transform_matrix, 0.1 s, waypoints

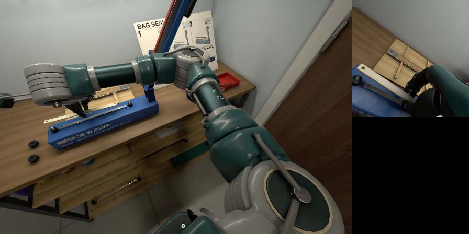R 581 -2 106, 7 2 -100, 97 -24 6, 10, tips 16 34 124, 24 58 125, 6 59 124, -10 43 56, -22 41 51. Base. Camera 115 -49 477, 51 -40 -76, -62 -79 0
matrix: 0.237 0.969 0.068 0.581 0.971 -0.239 0.018 -0.002 0.034 0.061 -0.998 0.106; gripper: 0.010; thumb: 0.016 0.034 0.124; index: 0.024 0.058 0.125; middle: 0.006 0.059 0.124; ring: -0.010 0.043 0.056; little: -0.022 0.041 0.051
base: 0.000 0.000 0.000

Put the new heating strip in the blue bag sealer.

matrix: 0.182 0.981 0.062 0.574 0.983 -0.183 -0.005 -0.025 0.006 0.062 -0.998 0.096; gripper: 0.000; thumb: 0.017 0.045 0.120; index: 0.023 0.052 0.124; middle: 0.005 0.056 0.123; ring: -0.011 0.042 0.056; little: -0.021 0.040 0.052
